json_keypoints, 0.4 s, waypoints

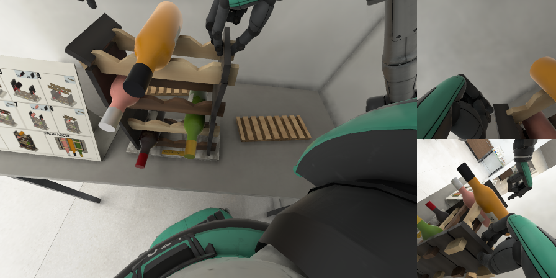R 383 -213 354, 31 2 -95, 46 87 17, 8, tips 15 35 124, 24 58 125, 6 58 125, -10 40 64, -21 39 58. L 545 -6 391, 29 -17 -94, -82 47 -33, 0, tips 21 -44 81, 17 -48 125, 7 -44 74, -10 -40 66, -22 -39 60. Base. Head -27 50. Camera 130 -35 500, 45 -29 -84, -45 -89 7
{"right": {"points": [345.4, -215.5, 468.4, 376.4, -225.2, 352.0, 389.3, -200.5, 356.8], "thumb": [15.3, 34.7, 124.2], "index": [24.1, 57.6, 125.3], "middle": [6.1, 58.3, 124.6], "ring": [-10.1, 39.8, 63.8], "little": [-21.2, 39.1, 57.6]}, "left": {"points": [510.4, 14.2, 504.5, 536.7, -1.7, 388.1, 553.1, -11.0, 394.8], "thumb": [21.2, -44.4, 80.6], "index": [17.1, -48.3, 124.7], "middle": [6.6, -43.7, 74.4], "ring": [-10.2, -40.5, 66.1], "little": [-22.3, -38.6, 60.0]}, "base": [0.0, 0.0, 0.000], "head": [-0.470, 0.873]}

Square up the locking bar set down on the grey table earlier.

{"right": {"points": [347.0, -213.1, 468.0, 379.8, -219.1, 352.4, 389.0, -201.6, 355.8], "thumb": [16.2, 44.5, 121.6], "index": [22.9, 50.7, 123.5], "middle": [6.0, 54.4, 123.1], "ring": [-10.1, 40.0, 59.1], "little": [-20.6, 40.1, 54.4]}, "left": {"points": [510.2, 14.1, 504.9, 536.5, -1.7, 388.5, 552.8, -11.1, 395.2], "thumb": [22.0, -44.1, 80.4], "index": [16.8, -47.2, 124.0], "middle": [6.6, -43.7, 74.3], "ring": [-10.1, -40.2, 66.7]}, "head": [-0.468, 0.872]}
